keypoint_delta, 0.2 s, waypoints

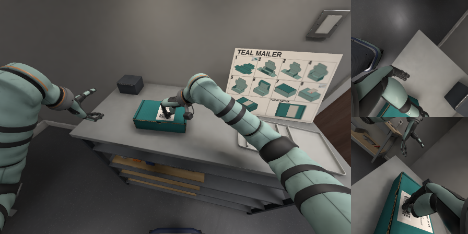R -34 353 350, -12 99 6, -88 -14 45, 0, tips 11 42 101, 17 37 103, 3 39 103. L -299 282 348, 24 34 91, 9 -94 33, 81, tips 12 10 103, 17 -87 105, 3 -90 105. Base. Head 0 31. Camera 1268, 0 71 70, 100 0 0

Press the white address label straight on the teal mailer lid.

R495503501501499500501499500t507530478i497479486m502489494 L500500500t500499500i500499499m500500499 B500500500 E499500
